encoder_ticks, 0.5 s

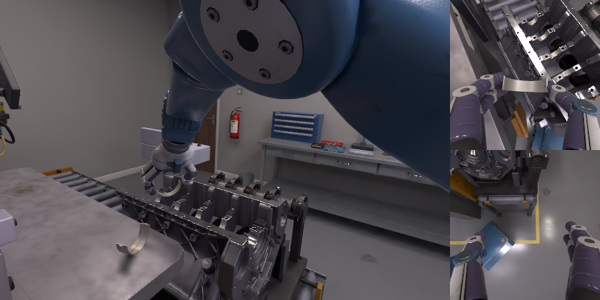R joints 170 20 113 0 -39 36, 538 -233 568, 32 30 -90, 73 -68 3, 126, tips 0 -75 146, 12 74 147, -12 74 147. L joints 158 54 85 -62 -37 106, 626 568 505, 54 15 -83, 25 -97 -1, 62, tips 0 41 146, 12 -40 147, -12 -37 147. Torso joints 845. Camera 62 549 730, 95 -22 -23, -21 -98 5
3986,2278,3330,2047,1607,2455,126,0,-75,146,12,74,147,-12,74,147,3840,2661,3011,1342,1631,3256,62,0,41,146,12,-40,147,-12,-37,147,845

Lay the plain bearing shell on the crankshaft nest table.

3986,2277,3329,2047,1608,2455,126,0,-75,146,12,74,147,-12,74,147,3831,2707,2881,1236,1544,3435,47,0,37,145,12,-35,147,-12,-35,147,845
